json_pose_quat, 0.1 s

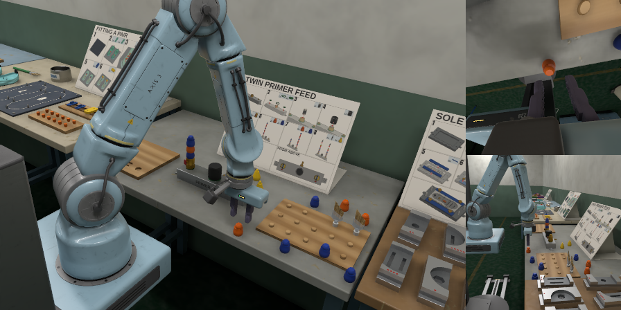R 361 -166 67, 0 0 -100, -1 -100 0, 32. Base. Camera -342 -562 662, 76 45 -47, 54 -84 7
{"arm": {"position": [0.361, -0.166, 0.067], "rotation": [0.001, -1.000, 0.003, -0.001], "gripper": 0.032}, "base": [0.000, 0.000, 0.000]}

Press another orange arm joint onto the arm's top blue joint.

{"arm": {"position": [0.361, -0.167, 0.060], "rotation": [0.001, -1.000, 0.004, -0.001]}}
